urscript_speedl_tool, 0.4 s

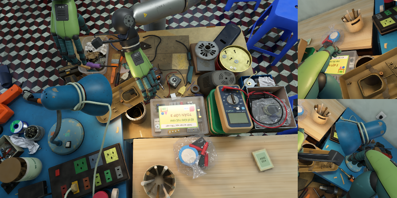R -230 464 344, 0 100 0, -3 0 -100, 96, tips 15 -12 123, 21 106 124, 4 106 125, -13 107 122, -28 104 102. L -88 615 279, -15 98 -14, -54 4 84, 96, tips 15 36 106, 21 -130 107, 4 -130 108, -13 -131 104, -31 -125 84. Camera 701, -6 94 33, 100 6 0

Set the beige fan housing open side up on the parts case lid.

speedl(in_tool([0.000, 0.000, 0.000, 0.00, 0.00, 0.00]), a=5) # right
rq_move(0) # right
set_thumb([0.000, 0.000, 0.000]) # right
set_index([0.000, 0.000, 0.000]) # right
set_middle([0.000, 0.000, 0.000]) # right
set_ring([0.000, 0.000, 0.000]) # right
set_little([0.000, 0.000, 0.000]) # right
speedl(in_tool([0.004, 0.000, 0.011, 0.00, 0.00, 0.00]), a=5) # left
rq_move(0) # left
set_thumb([0.000, 0.000, 0.000]) # left
set_index([0.000, 0.000, 0.000]) # left
set_middle([0.000, 0.000, 0.000]) # left
set_ring([0.000, 0.000, 0.000]) # left
set_little([0.000, 0.000, 0.000]) # left
